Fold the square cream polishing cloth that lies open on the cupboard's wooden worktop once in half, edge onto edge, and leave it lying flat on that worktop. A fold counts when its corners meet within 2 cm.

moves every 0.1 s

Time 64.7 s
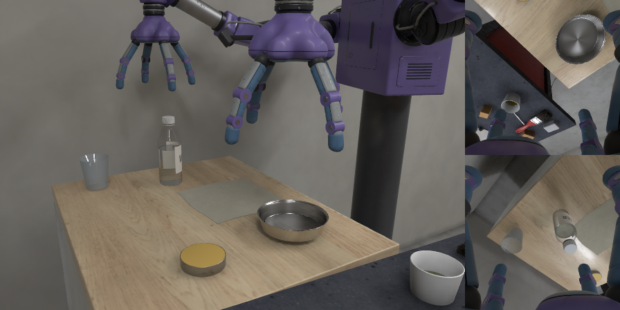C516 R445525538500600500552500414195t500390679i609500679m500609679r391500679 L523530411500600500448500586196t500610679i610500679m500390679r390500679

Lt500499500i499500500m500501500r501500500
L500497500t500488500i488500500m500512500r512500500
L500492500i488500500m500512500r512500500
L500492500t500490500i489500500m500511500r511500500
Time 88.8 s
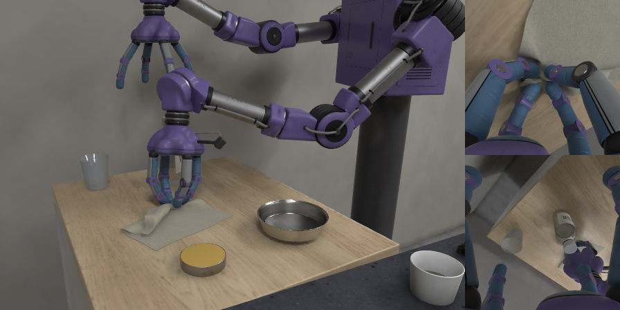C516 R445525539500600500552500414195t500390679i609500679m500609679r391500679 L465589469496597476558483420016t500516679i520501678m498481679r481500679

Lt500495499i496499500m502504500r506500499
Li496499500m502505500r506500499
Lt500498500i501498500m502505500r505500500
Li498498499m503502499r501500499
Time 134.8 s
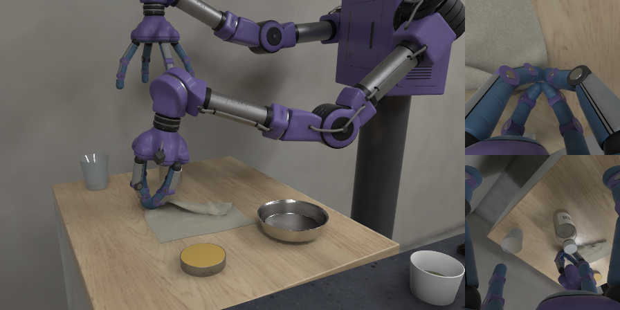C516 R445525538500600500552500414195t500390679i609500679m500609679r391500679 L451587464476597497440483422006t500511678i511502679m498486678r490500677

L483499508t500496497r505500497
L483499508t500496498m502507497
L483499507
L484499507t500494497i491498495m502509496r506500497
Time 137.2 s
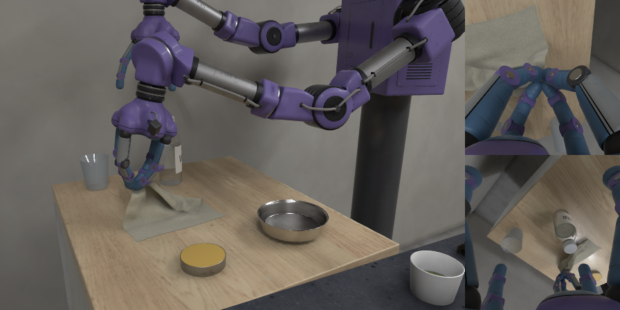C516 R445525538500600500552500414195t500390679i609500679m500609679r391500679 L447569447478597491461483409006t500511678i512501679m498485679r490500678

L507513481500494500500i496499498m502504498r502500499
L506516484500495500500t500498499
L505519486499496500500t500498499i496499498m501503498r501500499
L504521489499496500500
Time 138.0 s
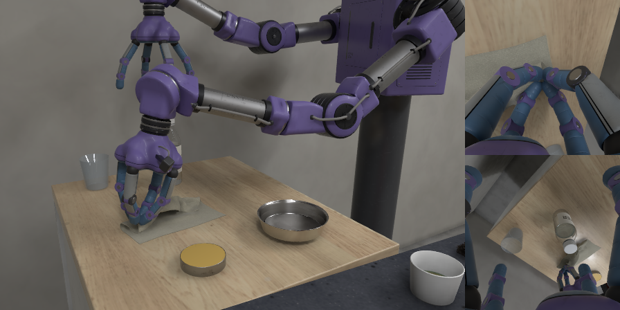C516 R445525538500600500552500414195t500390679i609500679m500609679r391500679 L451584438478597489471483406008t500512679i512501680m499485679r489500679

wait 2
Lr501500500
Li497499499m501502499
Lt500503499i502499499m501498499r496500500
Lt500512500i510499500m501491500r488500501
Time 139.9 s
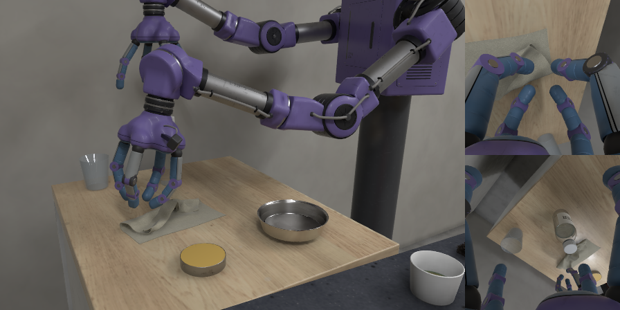C516 R445525538500600500552500414195t500390679i609500679m500609679r391500679 L454573440478597487479482404040t500530679i530500679m500470679r470500679

L530494525500492500500
L532500527500493499500
L531500525500493499500
L525500520500494499500
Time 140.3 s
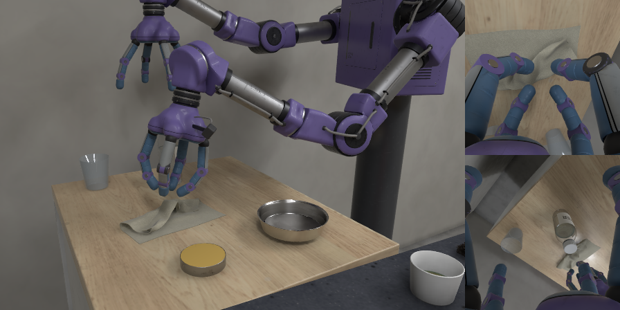C516 R445525538500600500552500414195t500390679i609500679m500609679r391500679 L466572451479596483490481402040t500530679i530500679m500470679r470500679

L518500515500496499500
L509501508501498499500
L503501503
hold
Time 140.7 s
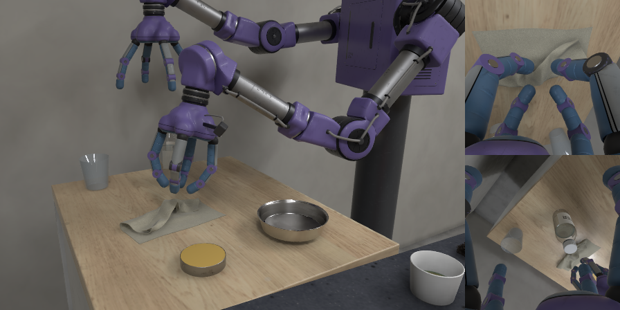C516 R445525538500600500552500414195t500390679i609500679m500609679r391500679 L470572454480596483492481402040t500530679i530500679m500470679r470500679

hold
L498501501500507498500t500512500i512500500m500488500r488500500
L495502502500515497500t500523500i524500500m500476500r476500500
L493502503500518497500t500530500i533500500m500466500r467500500
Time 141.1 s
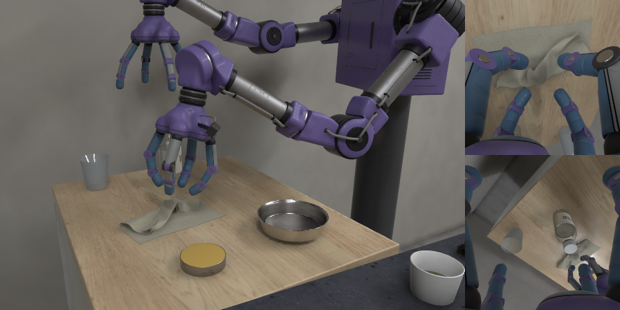C516 R445525538500600500552500414195t500390679i609500679m500609679r391500679 L468573455481597486478482404073t500547679i546500679m500455679r454500679

L494501503501517498500t500526500i528500500m500472500r472500500
L494501503501517498500
L494501502500518498500
L494502502500518498500m500497500
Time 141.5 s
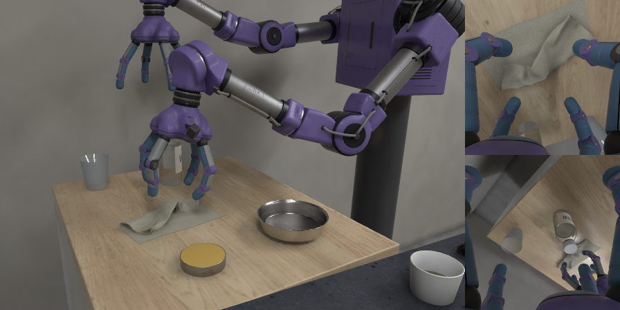C516 R445525538500600500552500414195t500390679i609500679m500609679r391500679 L466573456481598492453484413116t500568679i568500679m500433679r432500679

L494502502501517499500
L494502503501517499500
L494501503500517500500
L494501503500517500500
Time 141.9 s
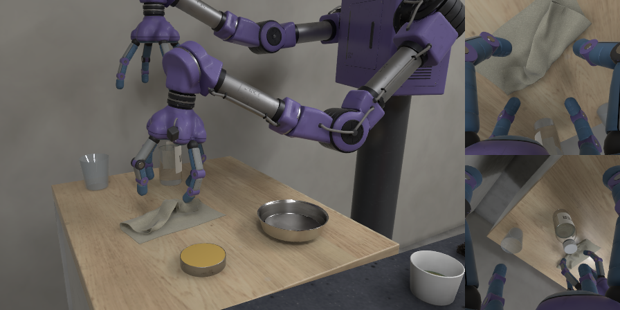C516 R445525539500600500552500414195t500390679i609500679m500609679r391500679 L463574458481598498432485428116t500568679i568500679m500432679r432500679

L494501502501518500500
L494502503501518500500
L494501503501517500500
L494502503501517500500
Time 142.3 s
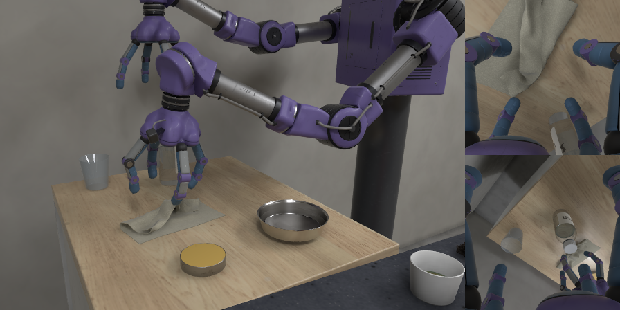C516 R445525538500600500552500414195t500390679i609500679m500609679r391500679 L461575459482598504415487448116t500568679i568500679m500432679r432500679

L493502502501517501500
L493501503501517501500
L494501503501518501500
L494502503500518502500
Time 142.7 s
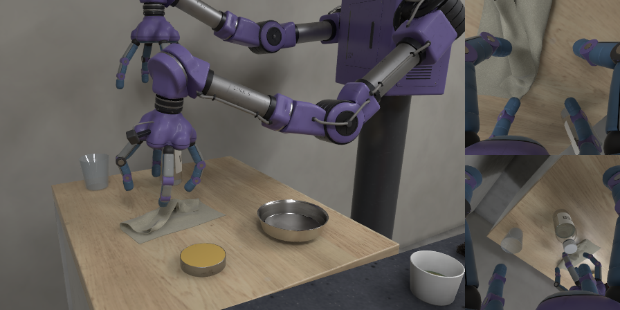C516 R445525538500600500552500414195t500390679i609500679m500609679r391500679 L458575460483598510405486472116t500568679i568500679m500432679r432500679

L494503502500516502500
L497508501501510501500
L499515500
L500519500
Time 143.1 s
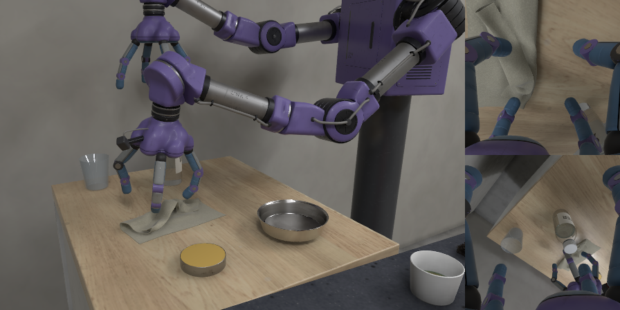C516 R445525538500600500552500414195t500390679i609500679m500609679r391500679 L457580461484598513402486484117t500568679i568500679m500432679r432500679

L500519501
L500517500
L500514500
L500508500
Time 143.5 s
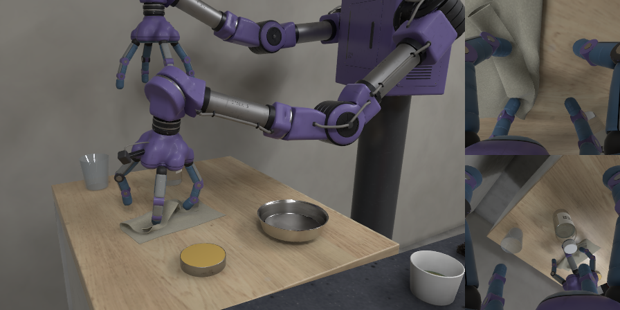C516 R445525538500600500552500414195t500390679i609500679m500609679r391500679 L457586461483598513402485484116t500568679i568500679m499432679r432500679

hold
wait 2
Li501500500
L499502503500502500500t500512500i514500500m501487500r488500500
L498501507500507500500t500524500i529500499m501471499r477500500
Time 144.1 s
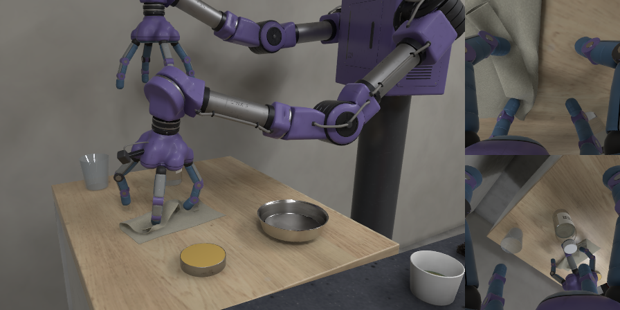C516 R445525538500600500552500414195t500390679i609500679m500609679r391500679 L456586461484598512402486486129t500575679i573500679m500427679r425500679

L496500510500510501500t500533500i544500497m501456497r468500500
L496499511501510501500t500528499i545500494m500456494r474500500
L497500509501507500500t500516499i539500490m500461490r481500499
L498501507501505500500t500507500i522501492m499477492
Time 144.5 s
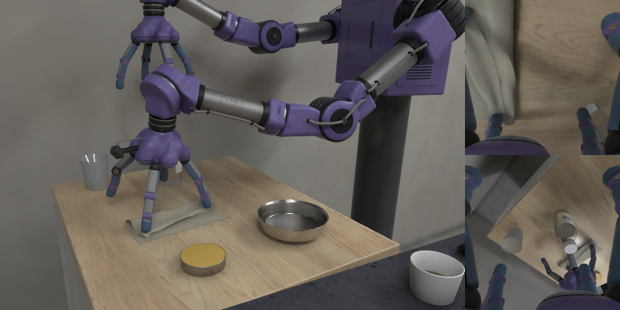C516 R445525538500600500552500414195t500390679i609500679m500609679r391500679 L455586466486598514401486499196t500608679i627499672m501375672r393500679

L498500504t500503500i507501497m499492497
L499499502i486501506m499513506
L499494501i482500508m499519508
L500487500i484500506m500516506
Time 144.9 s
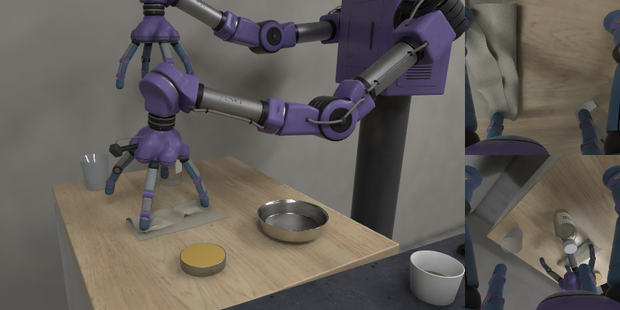C516 R445525538500600500552500414195t500390679i609500679m500609679r391500679 L454584466486598515401485500196t500610679i615500677m500385677r391500679

L500481500i491500503m500509503
L500478499m500503501
L500478500i499500501
L500482500
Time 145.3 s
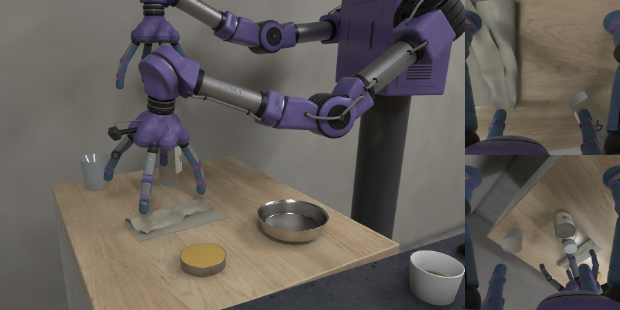C516 R445525538500600500552500414195t500390679i609500679m500609679r391500679 L454575466485598515401485500196t500610679i610500679m500390679r391500679

L500488500
hold
hold
hold
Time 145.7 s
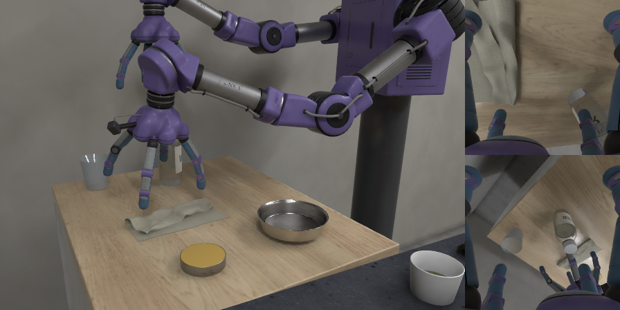C516 R445525538500600500552500414195t500390679i609500679m500609679r391500679 L454573466485598515401485500196t500610679i610500679m500390679r391500679

L501500496498499500500t500488500i488500500m500513500r513500500
L502501492497497501500
L503501490496496501500t500490500i490500499m500512500r512500500
L503501489496496501500t500494500i490500499m500511500r511500500
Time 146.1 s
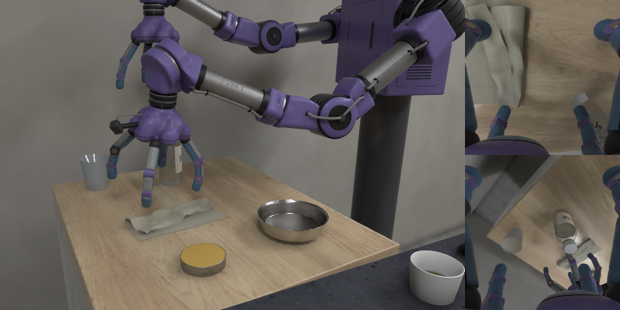C516 R445525538500600500552500414195t500390679i609500679m500609679r391500679 L455573463484598510401484496173t500597679i597500679m500405679r405500679

L502502489496497500500t500495500i489500500m500512500r512500500
L502502490497497500500t500494500i488500500m500512500r512500500
L502501490497496501500t500493500i488500500m500512500r512500500
L503501490496496501500t500492500i488500500m500512500r512500500
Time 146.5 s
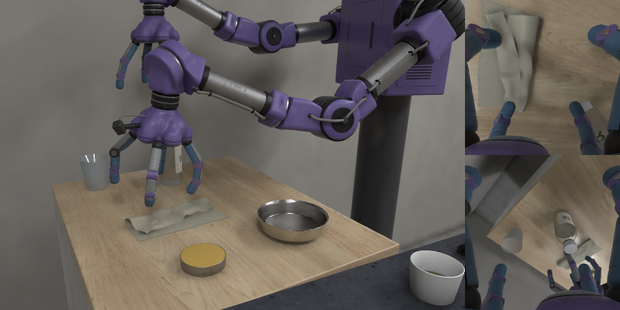C516 R445525538500600500552500414195t500390679i609500679m500609679r391500679 L456574458483598504402483492149t500589679i581500679m500420679r421500679

L503501490496497501500t500491500i488500500m500512500r512500500
L502501490496497501500t500491500i488500500m500512500r512500500
L503502490496496501500t500491500i488500500m500512500r512500500
L503502490497496501500t500491500i488500500m500512500r512500500
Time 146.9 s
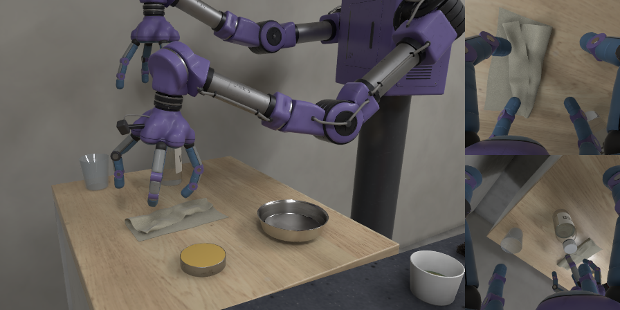C516 R445525538500600500552500414195t500390679i609500679m500609679r391500679 L457574454481598498403481488123t500577679i567500679m500435679r435500679

L502501490497497501500t500490500i488500500m500512500r512500500
L502501490496497501500t500489500i488500500m500512500r512500500
L502501490496496501500t500488500i488500500m500512500r512500500
L503501490496496501500t500488500i488500500m500512500r512500500
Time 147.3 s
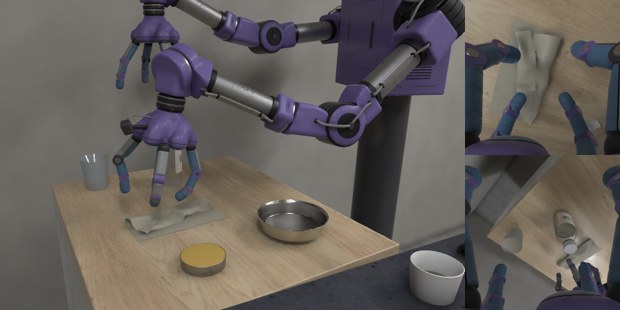C516 R445525539500600500552500414195t500390679i609500679m500609679r391500679 L458575449480598492404479484094t500563679i552500679m500449679r450500679

L503501490497496502500t500487500i488500500m500512500r512500500
L502502490497497502500t500487500i488500500m500512500r512500500
L502502489496497501500t500487500i487500500m500512500r513500500
L502501490496496501500t500487500i487500500m500513500r513500500
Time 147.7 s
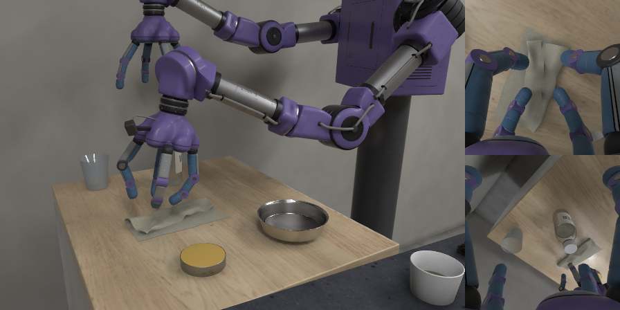C516 R445525538500600500552500414195t500390679i609500679m500609679r391500679 L459575445479597486405476480063t500546679i537500679m500464679r465500679

L503501490497496502500t500487500i487500500m500512500r511500500
L503501490497497502500t500487499i494500499m500506499r506500499
L503502490496497501500t500487499i495500499m500504499r504500499
L502501490496497501500t500494498i490500496m500511496r511500496
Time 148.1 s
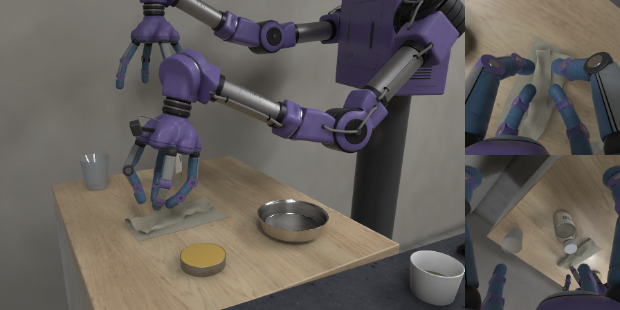C516 R445525538500600500552500414195t500390679i609500679m500609679r391500679 L460576440478595480407473476037t500529679i528500678m500473678r473500679

L502501490496496502500t500497500i498500500m500501500r501500500
L502501491497497502500t500495498i492500497m500508497r508500497
L502501495498498501500t500487495i485500492m500515492r515500492
Lt500499500i499500500m501500500r500501500
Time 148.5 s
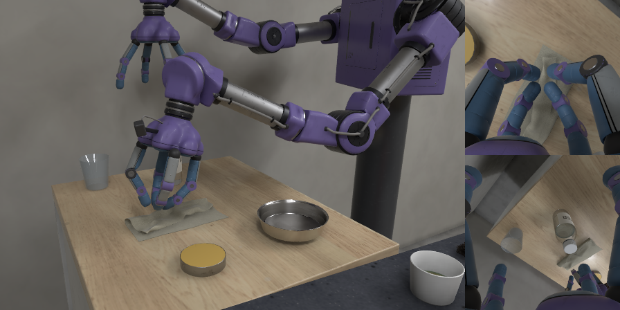C516 R445525538500600500552500414195t500390679i609500679m500609679r391500679 L461576437477594476408470474015t500520675i515500673m500486673r486500673

Lt500504503i508500504m500491504r491500504
hold
L500501500t500504502i508500503m500492503r491500503
L499506500
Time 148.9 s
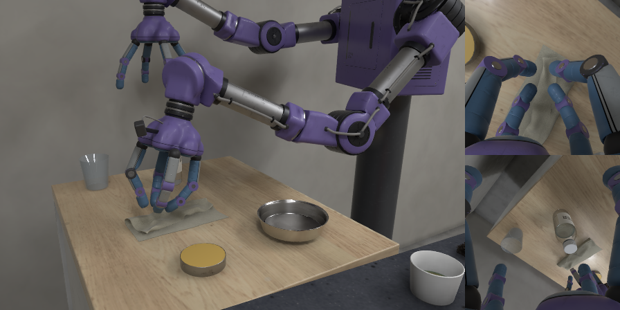C516 R445525538500600500552500414195t500390679i609500679m500609679r391500679 L461576437477594475408470474034t500527679i526500679m500474679r473500679

L499512500t500502500
L500514500
L500514500i501500500m500499500
L500515500
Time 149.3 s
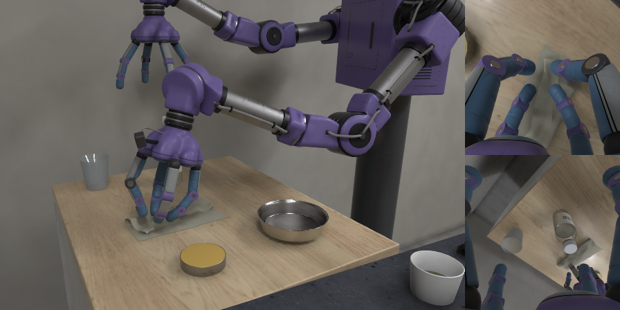C516 R445525538500600500552500414195t500390679i609500679m500609679r391500679 L461582437477594475408470474037t500528679i528500679m500472679r472500679

L500515500
L500514500
L500512500
L500508500500500499500
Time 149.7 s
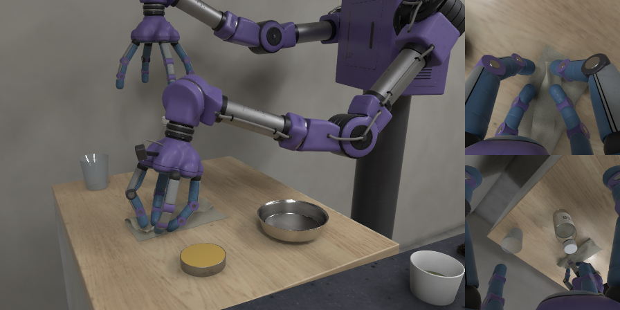C516 R445525538500600500552500414195t500390679i609500679m500609679r391500679 L461588437477594475408471474035t500528679i528500679m500474678r472500679

hold
hold
Lm499497502
L499502500t500506500i506500500m499490502r493499500
L493501499499500499500t500515500i516500500m499478502r481499500
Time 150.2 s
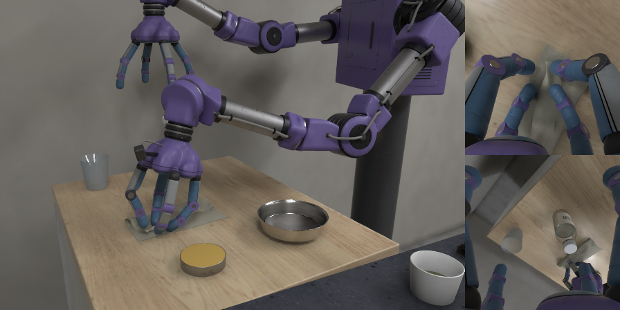C516 R445525538500600500552500414195t500390679i609500679m500609679r391500679 L461588437478594476408471474037t500530679i529500679m501473678r471500678

L488499497498499498500t500514500m499475501r479500500
L490500498i510500500m499476501r481500500
L496501499499500499500m498481501r488500500
Lm498486502
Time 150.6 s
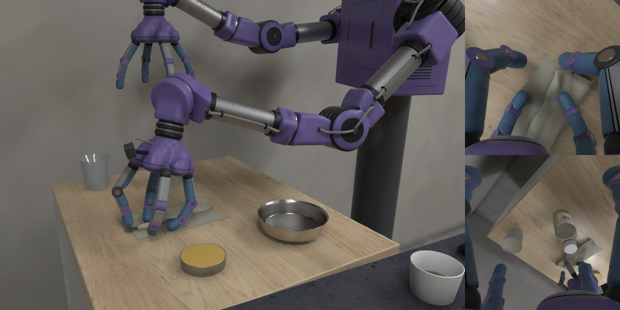C516 R445525539500600500552500414195t500390679i609500679m500609679r391500679 L457587436480594474407473474071t500544679i543500679m500453677r451500678

L500502500m499490503
L501496500r500500501
L501488500m499494504r502500501
L500480499m499498503r507500501
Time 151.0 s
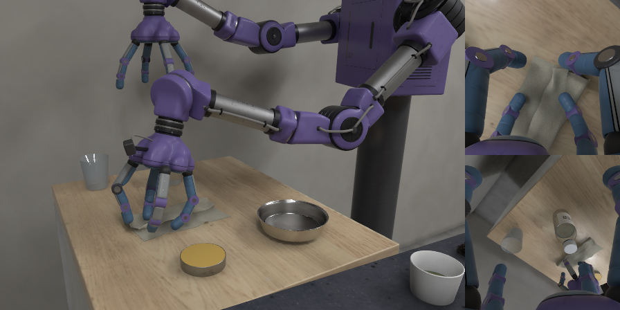C516 R445525538500600500552500414195t500390679i609500679m500609679r391500679 L457584436480594474407473474079t500544679i544500679m499445680r449500679

L500476499m500508500r507500500
L500479500m501511498r506500500
L500484500
L500491500
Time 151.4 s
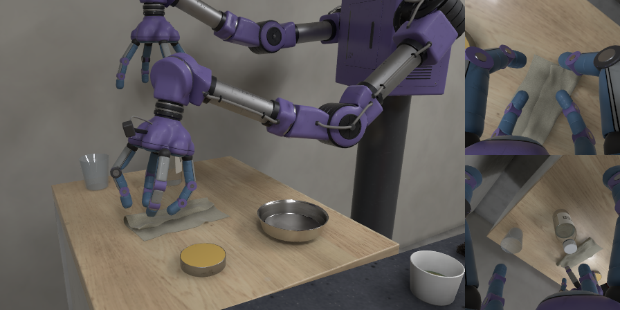C516 R445525538500600500552500414195t500390679i609500679m500609679r391500679 L457576436480594474407473474070t500544679i544500679m500454679r456500679

hold
L500500500m500501500
hold
L499500500t500494500i494500500m500506500r506500500
L494502504500503499500t500488500i488500500m500512500r512500500
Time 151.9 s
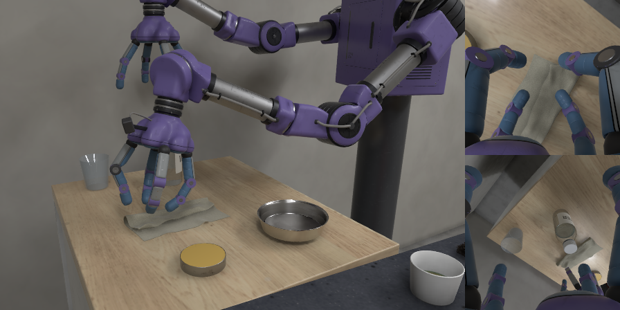C516 R445525538500600500552500414195t500390679i609500679m500609679r391500679 L457575436480594474407473474066t500542679i543500679m500457679r457500679

L488503508500505498500t500488500i488500500m500512500r512500500
L484503510500506497500t500487500i487500500m500512500r513500500
L484502510500507497500t500487500i487500500m500513500r513500500
L485503510500507497500t500487500i487500500m500513500r513500500
